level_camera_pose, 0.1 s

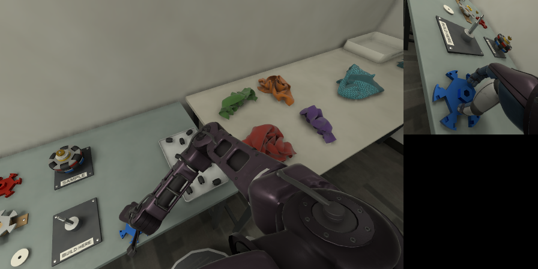R -234 659 149, 0 100 0, -91 0 42, 46, tips 13 10 105, 20 69 105, 5 69 105, -8 34 55, -17 33 50. Base. Head -31 50. Camera 689, 0 77 64, 100 0 0
R441665287500600500409500542046t500500500i500500500m500500500r500500500l500500500 B500500500 E500500

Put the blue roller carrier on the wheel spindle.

R442666287500600500409500542046r500499501
